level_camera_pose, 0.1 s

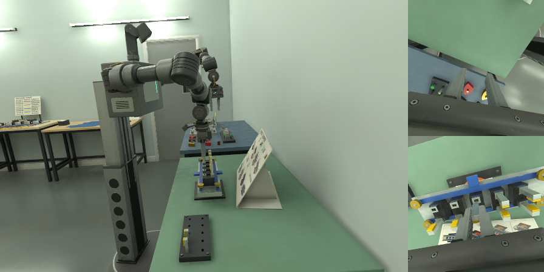R -24 354 1120, 0 100 0, -1 0 100, 13. L 61 191 1559, 0 100 0, -98 0 -20, 36. Base. Camera 552, -1 23 97, 100 6 0
R494589530500600500499500600013 L515548640500600500402500480036 B500500500

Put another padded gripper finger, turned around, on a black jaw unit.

R494590530500600500499500600000
